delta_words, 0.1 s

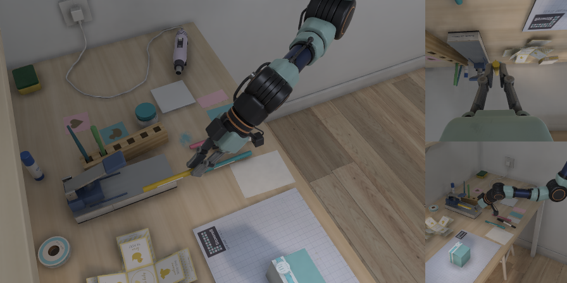R -39 686 467, -63 73 -28, 40 -1 -91, 13. Base. Camera 816, 0 79 62, 100 0 0

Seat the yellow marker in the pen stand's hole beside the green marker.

R left 23 up 42 away 12 tipnear 6 cw 7 tipright 3 close 13 B500500500
